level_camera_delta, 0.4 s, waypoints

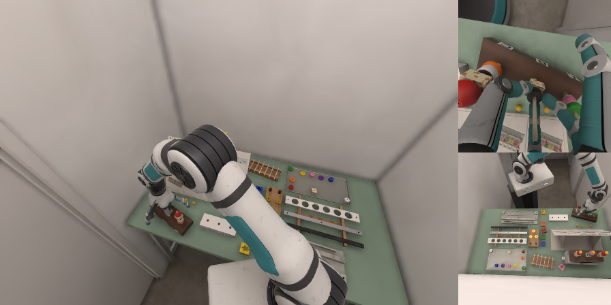R -278 787 409, -1 100 0, -46 0 89, 23, tips 0 -18 146, 89 -29 145, 12 16 146, -12 16 146, -89 -29 145. Base. Camera 877, 0 72 70, 100 0 0

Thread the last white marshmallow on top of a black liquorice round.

R500500500500500500511t500493501i516495490m503504500r497504500l483495489 B500500500
